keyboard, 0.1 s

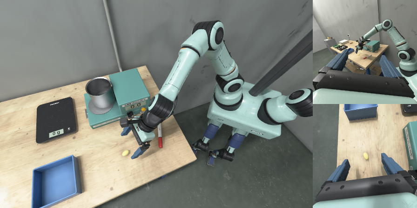R -84 574 190, -51 82 -28, -48 0 87, 94. L 521 297 89, -92 7 39, 39 37 84, 94. Camera 663, 3 83 56, 100 -4 0

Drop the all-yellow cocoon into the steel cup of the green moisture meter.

R> a4 f9 s2 x40
